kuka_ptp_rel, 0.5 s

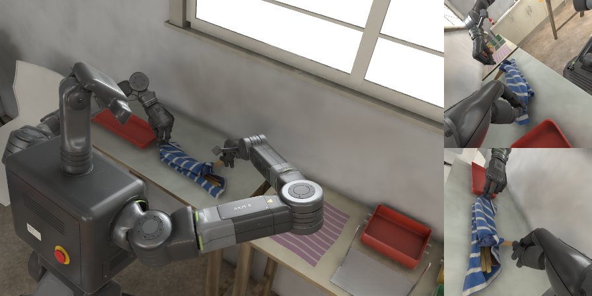R joints 113 46 -111 104 93 -32 9, 545 -98 854, 4 14 -99, 65 75 13, 0, tips 35 69 110, 21 46 120, 5 36 116, -10 43 56, -22 42 51. L joints 65 40 -41 85 97 -91 -60, 519 184 827, 0 -7 -100, 10 99 -7, 0, tips 13 -45 124, 25 -51 126, 7 -54 127, -10 -43 56, -22 -42 51. Torso joints 182. Base. Camera -319 -608 1757, 65 41 -64, 58 -81 7

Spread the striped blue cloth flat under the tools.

R: PTP_REL {A1 0.20, A2 0.05, A3 0.12, A4 0.11, A5 0.04, A6 -0.19, A7 0.09}
L: PTP_REL {A1 0.17, A2 -0.03, A3 0.03, A4 -0.02, A5 0.03, A6 -0.09, A7 0.07}
SET_torso({t1 -1.0})
